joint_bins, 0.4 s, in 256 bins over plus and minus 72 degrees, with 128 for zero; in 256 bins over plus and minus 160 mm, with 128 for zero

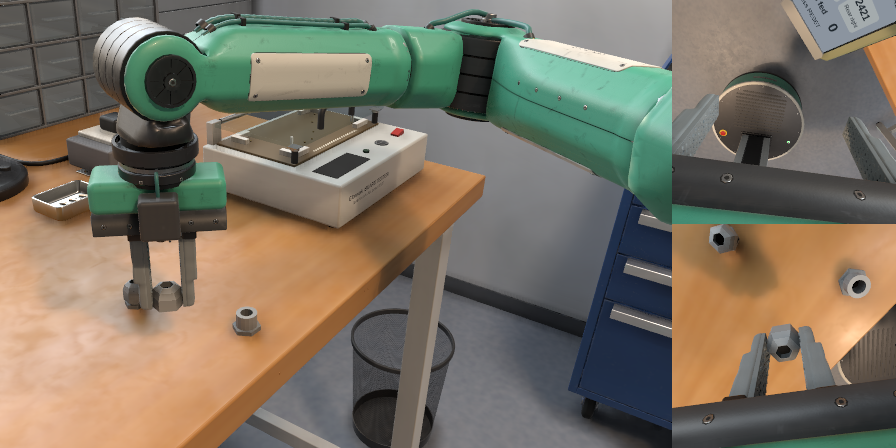R joints 39 86 -35 111 89 -95 -66, 457 -526 67, -1 0 -100, -100 2 1, 26. L joints 104 6 -76 76 -79 108 -106, 575 -63 280, 0 0 -100, 0 -100 0, 110. Torso joints 556. Camera 444 3 403, -24 -86 -45, -97 24 6

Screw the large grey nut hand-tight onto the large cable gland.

135 144 114 136 137 139 50 3 128 128 128 128 128 128 128 255 128
